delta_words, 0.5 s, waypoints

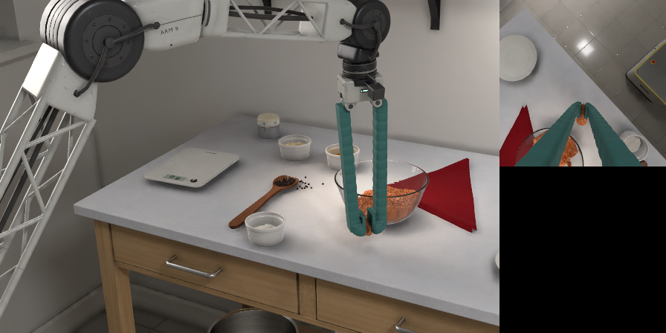R 198 759 1510, 4 100 0, -99 4 -15, 8. Camera 830, -2 38 92, 100 5 0

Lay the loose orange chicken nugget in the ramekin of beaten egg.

R left 39 up 70 away 28 tipnear 11 ccw 12 tipright 9
